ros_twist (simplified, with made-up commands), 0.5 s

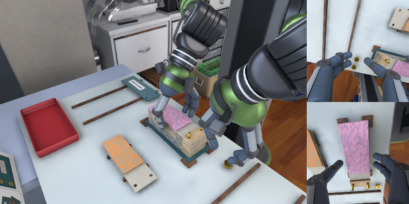R 461 150 78, 0 0 -100, -100 -1 0, 71, tips 0 -45 146, 12 44 147, -12 44 146. L 479 315 117, 0 0 -100, 18 -98 0, 28, tips 0 23 145, 12 -22 146, -12 -22 146. Base. Camera 749 465 446, -46 -66 -60, -81 59 -3

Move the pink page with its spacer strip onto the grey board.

right_twist: {linear: {x: 0.000, y: 0.000, z: 0.000}, angular: {x: 0.00, y: 0.00, z: 0.00}}
right_gripper: {position: 0.061}
right_thumb: {thumb_x: 0.000, thumb_y: 0.012, thumb_z: 0.000}
right_index: {index_x: 0.000, index_y: -0.011, index_z: 0.000}
right_middle: {middle_x: 0.000, middle_y: -0.009, middle_z: 0.000}
left_twist: {linear: {x: 0.000, y: 0.000, z: 0.000}, angular: {x: 0.00, y: 0.00, z: 0.00}}
left_gripper: {position: 0.028}
left_thumb: {thumb_x: 0.000, thumb_y: 0.000, thumb_z: 0.000}
left_index: {index_x: 0.000, index_y: 0.000, index_z: 0.000}
left_middle: {middle_x: 0.000, middle_y: 0.000, middle_z: 0.000}
cmd_vel: {linear: {x: 0.000, y: 0.000}, angular: {z: 0.000}}
